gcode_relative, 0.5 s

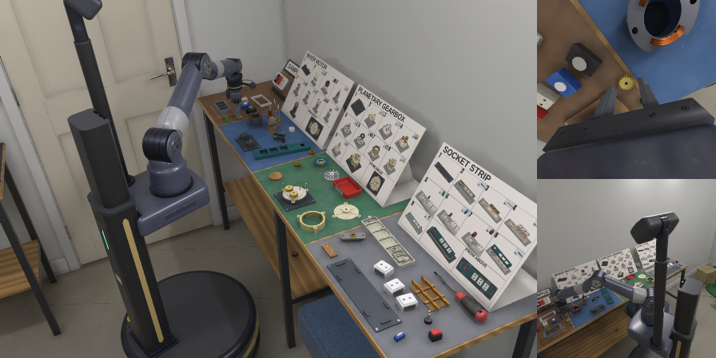R 612 328 36, -1 0 -100, -61 -80 0, 41. Base. Camera -596 -1481 1088, 50 67 -55, 77 -64 -8

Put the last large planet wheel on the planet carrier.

G91 G1 X0.5 Y-0.2 Z-18.1 A0.1 B-0.3 C-0.5 S40.9
